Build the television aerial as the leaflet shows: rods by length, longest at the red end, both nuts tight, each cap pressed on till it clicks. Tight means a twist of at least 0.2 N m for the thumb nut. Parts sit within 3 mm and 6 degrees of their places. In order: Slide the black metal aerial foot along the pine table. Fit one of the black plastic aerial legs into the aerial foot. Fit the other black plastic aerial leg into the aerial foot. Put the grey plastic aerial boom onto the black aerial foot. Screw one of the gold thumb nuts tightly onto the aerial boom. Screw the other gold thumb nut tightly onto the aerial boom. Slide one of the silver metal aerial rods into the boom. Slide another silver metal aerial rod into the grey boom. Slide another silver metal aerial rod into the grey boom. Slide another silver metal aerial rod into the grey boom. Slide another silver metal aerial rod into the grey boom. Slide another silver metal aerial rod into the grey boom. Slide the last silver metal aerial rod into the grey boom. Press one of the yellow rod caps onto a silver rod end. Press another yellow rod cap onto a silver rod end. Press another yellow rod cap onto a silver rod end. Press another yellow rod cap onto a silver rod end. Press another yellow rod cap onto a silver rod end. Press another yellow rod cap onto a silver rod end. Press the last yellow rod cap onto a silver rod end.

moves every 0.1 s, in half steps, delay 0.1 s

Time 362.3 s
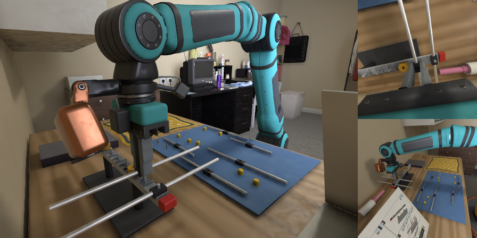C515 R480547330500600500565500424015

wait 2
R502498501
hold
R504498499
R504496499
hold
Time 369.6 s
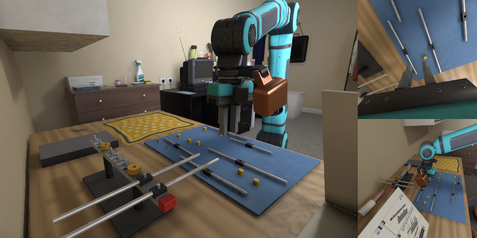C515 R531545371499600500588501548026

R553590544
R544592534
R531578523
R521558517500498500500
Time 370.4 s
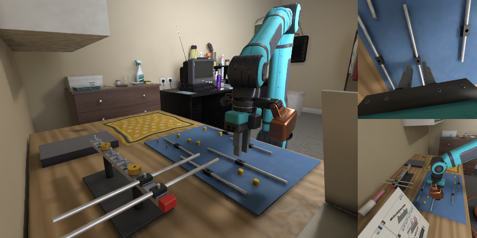C515 R542564380499600500579500562026

hold
R501504502
R501514502
R499530504499500498500
R500542506
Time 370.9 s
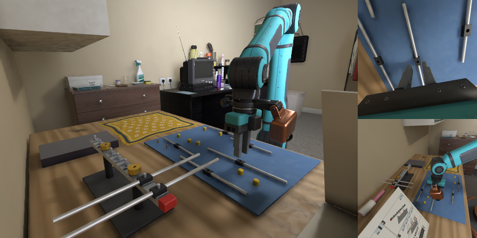C515 R542566380499600500579501562026

R500542506
R501536504
hold
R501510502
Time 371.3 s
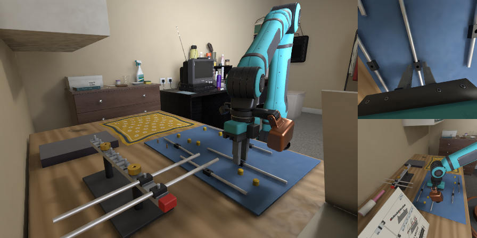C515 R542572381500600500579500562026

hold
R501500502
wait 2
R501498502500500500474
hold
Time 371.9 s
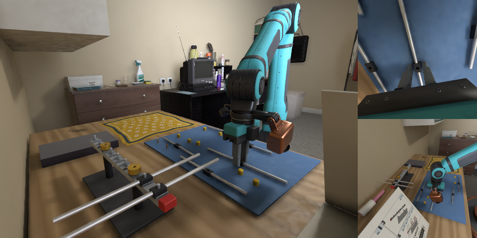C515 R542573381500600500579500562026

hold
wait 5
R500488500
R500474500
R500446500
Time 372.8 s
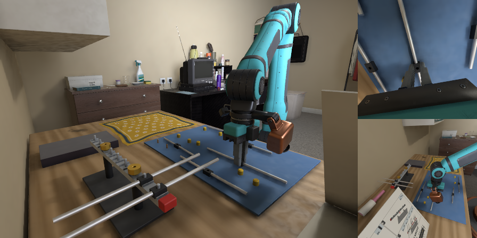C515 R542573381500600500579500562015

R500420500
R500392500500506500500
R498376501500512500500
R493372498500526500500
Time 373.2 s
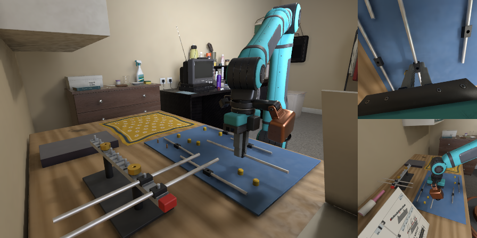C515 R542564381500600500579500561015

R484382496500538500500
R468402488500546500500
R453424480500550500500
R441450473500550500500
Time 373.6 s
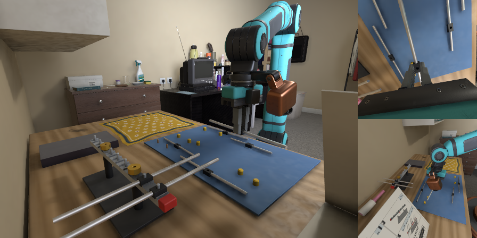C515 R540546380500600500588500548015

R433470468500552500500
R429482467500552500500
R428488466501552502500
R431492467501552502500
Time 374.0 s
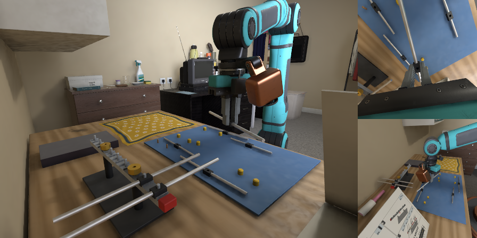C515 R531539375501600500597499523015

R433494468501552502500
R431496469500552500500
R432496471500552500500
R431496469500552500500
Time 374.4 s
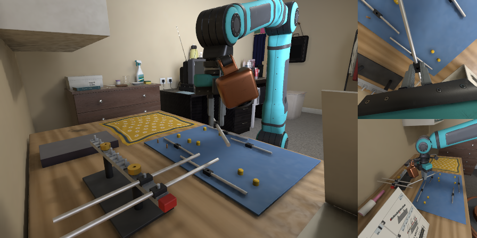C515 R520539370500600500600500496015

R431494469501552502500
R431496469501552502500
R431496467501552502500
R429496467498552501500
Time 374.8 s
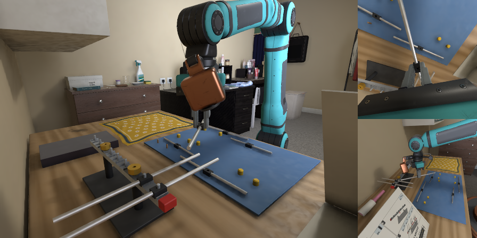C515 R510538366501600500595500469015

R427496466498552501500
R420496466500550500500
R413498461501550502500
R405496455501548502500
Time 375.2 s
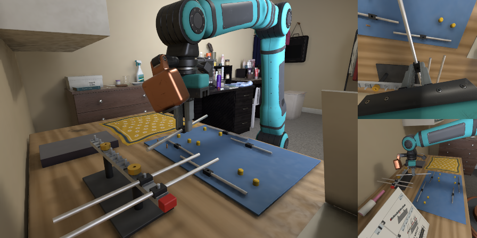C515 R499538360501600500584499445015

R397496449501546502500
R387494444500534500500
R380500441
R390514447
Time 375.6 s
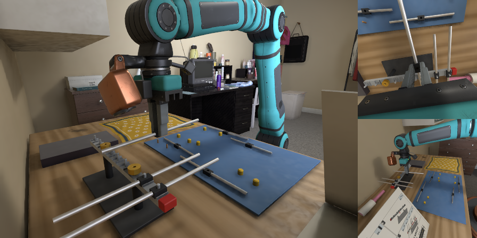C515 R484538353500600500568500427015

R412532458
R443540474
R472538487
R490526494
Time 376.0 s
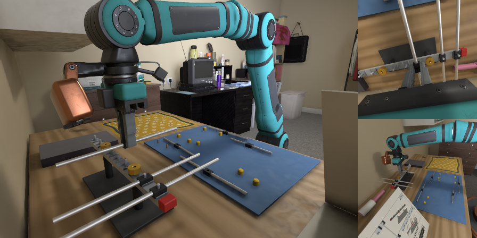C515 R469541346501600500565500424015

hold
hold
hold
hold
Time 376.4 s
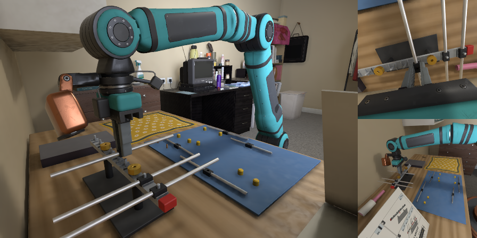C515 R467545345501600500565500424015

R502500499
R504502499
hold
hold
R502498501
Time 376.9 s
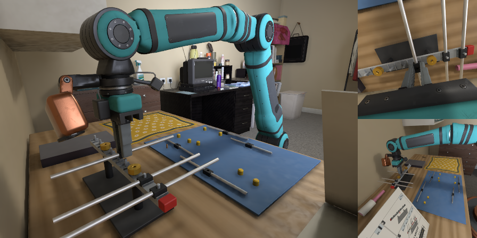C515 R467546345501600500565500424015

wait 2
R502498501
hold
R502500501
R502500501
R502502501
R502504501
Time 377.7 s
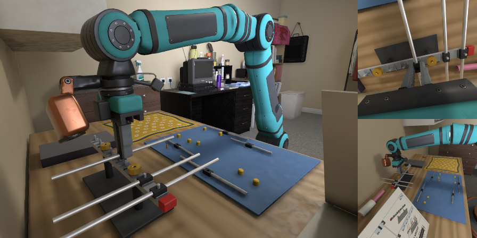C515 R468546345501600500565500424015

R502504501
R502506501
R502506501
R502508501
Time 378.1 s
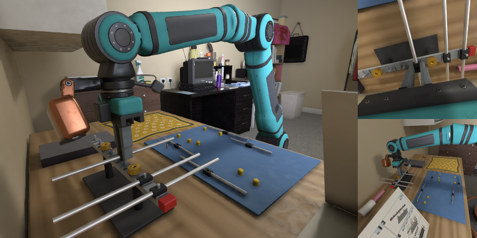C515 R468547345501600500565500424015

R502506501
R502508501
R502506501
R502506501
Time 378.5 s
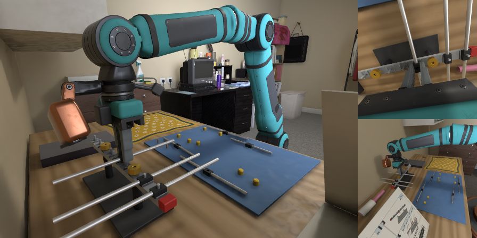C515 R468548345500600500565500424015

R501508502
R501508502
R500508500
R500506500
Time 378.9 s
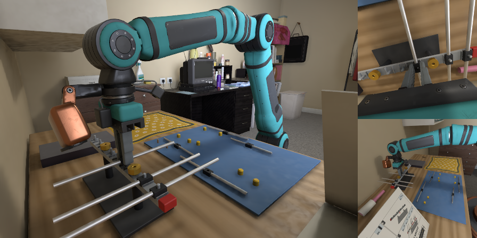C515 R468550345501600500565500424015

R500506500
R501506502
R501506502
R501506502
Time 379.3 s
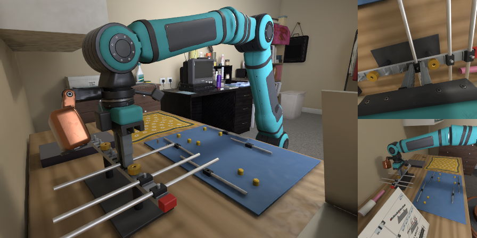C515 R468551345501600500565500424015

R501506502
hold
hold
R501498502
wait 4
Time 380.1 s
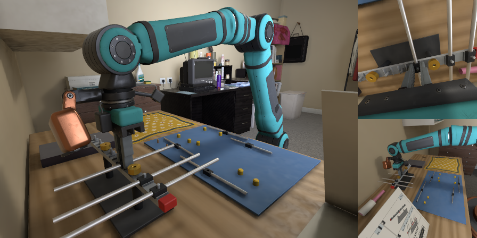C515 R468552345501600500565500424015

hold
R501498502501500502514
R501498502501500502511
R502500501
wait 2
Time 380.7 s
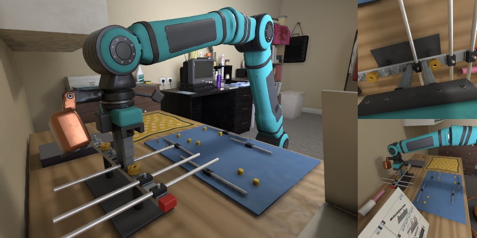C515 R467552345500600500565500424026

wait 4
R504496499
hold
hold
R502496501
